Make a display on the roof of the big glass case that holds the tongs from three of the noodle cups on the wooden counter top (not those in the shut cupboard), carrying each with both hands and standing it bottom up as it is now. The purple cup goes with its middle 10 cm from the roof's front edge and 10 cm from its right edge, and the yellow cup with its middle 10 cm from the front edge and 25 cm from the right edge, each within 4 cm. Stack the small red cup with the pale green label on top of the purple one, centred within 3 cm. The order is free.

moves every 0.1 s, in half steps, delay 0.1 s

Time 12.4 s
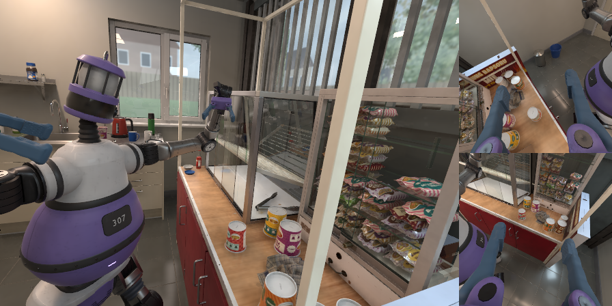C514 R429524337569544558560511421100e353570298 L491522467495548412400499505100e472564551

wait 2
L498498494498502501500
L495496489494504500500
L493492481491508498500e500500500
L489490476487510498500
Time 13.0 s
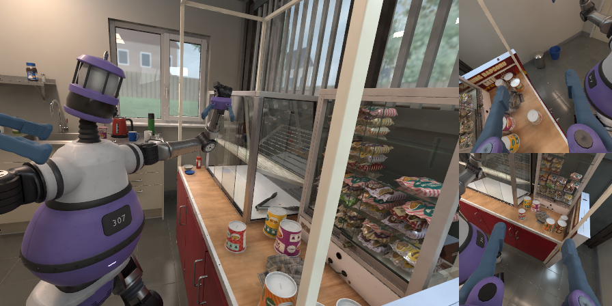C514 R429524337569544558560511421100e353570298 L490521465493545411400499507100e472564551

L485486469483512499500e500502500
L483484463479514500500e500502500
L483478461475514499500e499506502
L482476459471514502500e502510499
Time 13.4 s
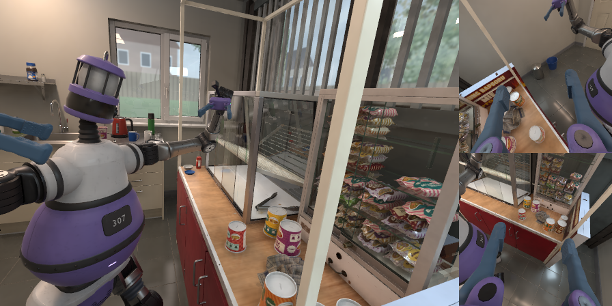C514 R429524337569544558560511421100e354570298 L486517458485532407401502517100e472564551

L484472459468512503500e502512499
L486468458464510504500e499508502
L490468459461508509500e500506500
L499466461460504512500e502512499
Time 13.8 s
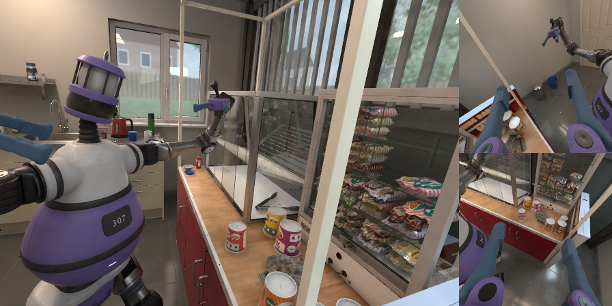C514 R429524337569544558560511421100e353570298 L483511448476507403403505525100e472566550

L510468464460498513500e500508500
L524472466461492517500e500508500
L537478471462486521500e502516499
L550490471466480526500e501512498
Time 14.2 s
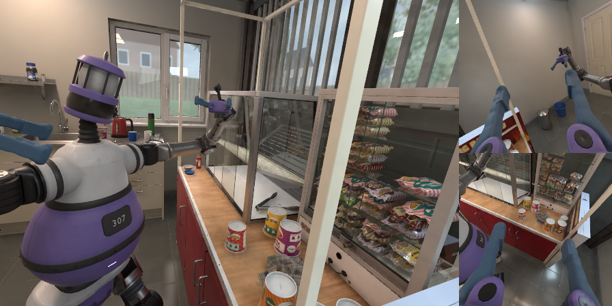C514 R429524337569544558560511421100e354570298 L487504440480476405402501521100e473568550

L565506473473474529500e502514499
L576522476480468531500e499512498
L583544478487462535500e501512502
L591566482494458537500e499512502
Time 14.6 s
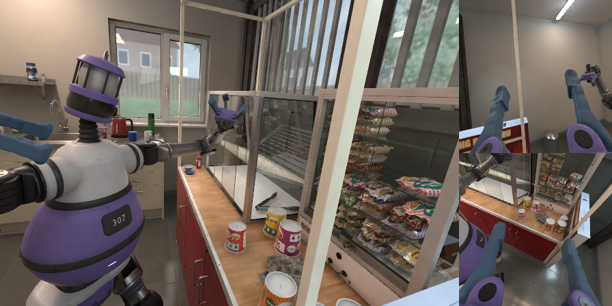C514 R429524337569544558560511421100e353570298 L502507435508457410402480501100e474570550

L590588487504456536500e499512502
L585612490515456537500e500512500
L575634493524458539500e501510498
L561646501532460539500e501508498
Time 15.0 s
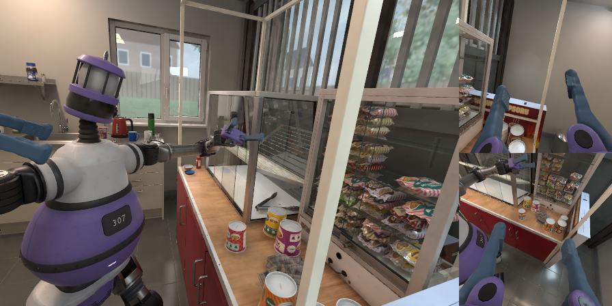C514 R429524337569544558560511421100e353570298 L521529432548470418417455468100e474573549

L545658510538462539500e501508498
L526662519543468535500e499506498
L510662528549472534500e500508500
L493656535551478533500e500508500
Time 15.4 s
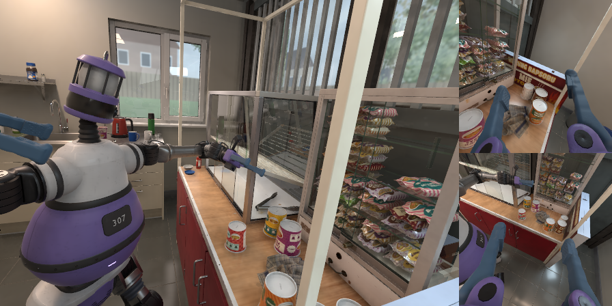C514 R429524337569544558560511421100e353570298 L530564435572510431444451434100e473576549

L481648541551482533500e501510498
L469634544551486531500
L461620546548492530500
L459602547545496527500
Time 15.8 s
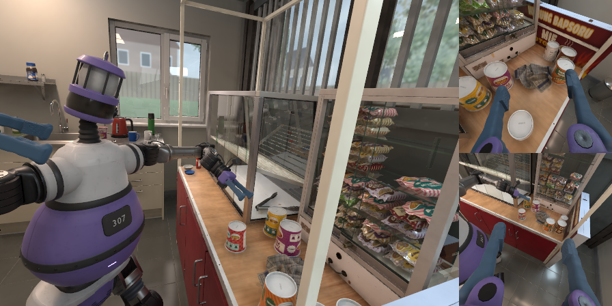C514 R429524337569544558560511421100e354570298 L524596444572551452463470412100e473578549

L457588546540498524500
L458572543535498521500
L465556537530500518500
L469542530525502514500
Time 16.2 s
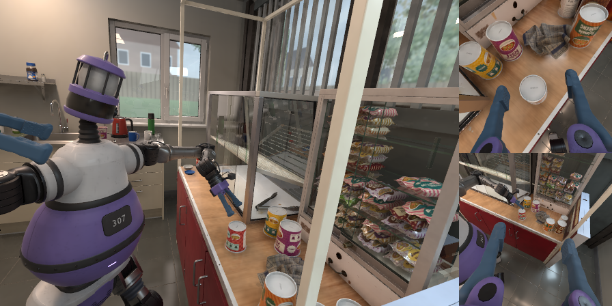C514 R429524337569544558560511421100e354570298 L515615454561574472468491406100e473578550

L477530523518500512500
L485520515512500507500
L493508506
hold
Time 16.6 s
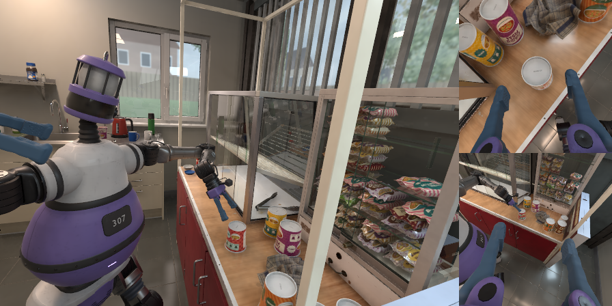C514 R429524337569544558560511421100e354570298 L510621459556581480467500406100e473579549

L500500500501500502500
hold
hold
L510512497
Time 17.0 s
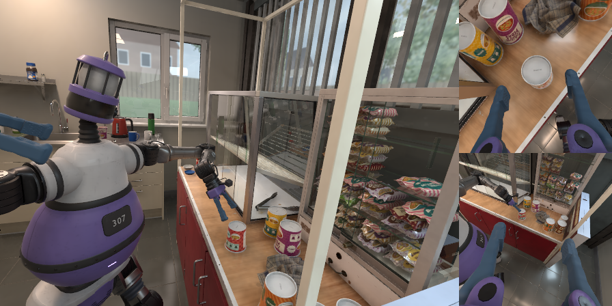C514 R429524337569544558560511421100e354570298 L510621459555581481467500406100e473579549

L519524493
L524534489
L528538488
L526540488
